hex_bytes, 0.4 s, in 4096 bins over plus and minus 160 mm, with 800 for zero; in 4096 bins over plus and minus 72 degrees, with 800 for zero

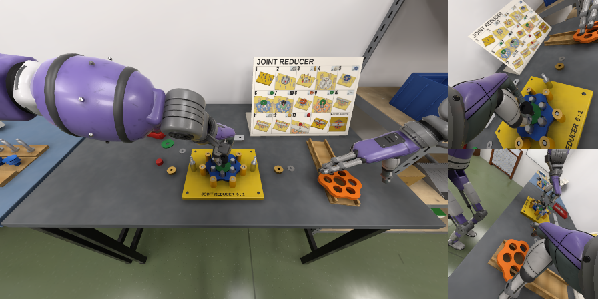R 367 348 245, 2 100 -1, -99 2 11, 96, tips 25 -25 118, 27 143 98, 4 133 118, -10 35 63. L -3 335 303, -1 100 1, -53 0 -85, 17, tips 15 -25 124, 15 -69 126, 6 -44 63, -10 -42 56. Base. Head 0 45. Camera 418, 0 71 71, 100 0 0

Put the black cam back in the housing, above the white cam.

8008008008008008000008008008008008008008008008008008008007F97F4824800800800FC8800800800800800800800800800800800800800800800800800
